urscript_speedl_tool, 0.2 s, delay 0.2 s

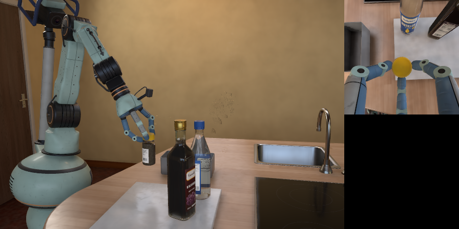R -94 220 936, 48 87 -16, -68 25 -69, 35, tips 0 -28 147, 25 15 146, -16 9 145. Camera 1320, 0 16 99, 100 2 0

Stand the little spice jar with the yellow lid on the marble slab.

speedl(in_tool([-0.002, 0.040, 0.120, -0.04, 0.01, 0.06]), a=5)
rq_move(219)
set_thumb([0.000, 0.000, 0.000])
set_index([0.000, 0.000, 0.000])
set_middle([0.000, 0.000, 0.000])
